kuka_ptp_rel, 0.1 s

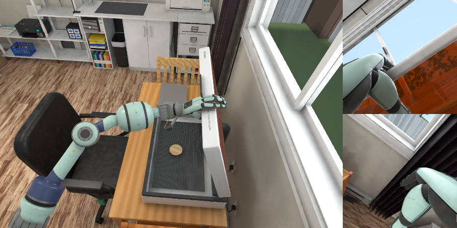R joints 144 11 -85 71 -78 103 -117, 455 10 625, 0 0 -100, 100 0 0, 96, tips 15 -12 123, 21 106 124, 4 106 125, -13 107 122. L joints -35 124 13 53 77 31 54, 697 639 553, 93 -2 -37, -37 1 -93, 96, tips 15 12 123, 21 -106 124, 4 -107 125, -12 -107 122. Torso joints 345. Camera 540 50 1173, -3 68 -74, 100 7 3

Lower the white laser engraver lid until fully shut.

R: PTP_REL {A1 -0.08, A2 -0.08, A3 -0.05, A4 -0.16, A5 -0.05, A6 -0.04, A7 -0.10}
L: PTP_REL {A1 -0.33, A2 0.13, A3 0.05, A4 -0.30, A5 0.06, A6 0.12, A7 0.16}
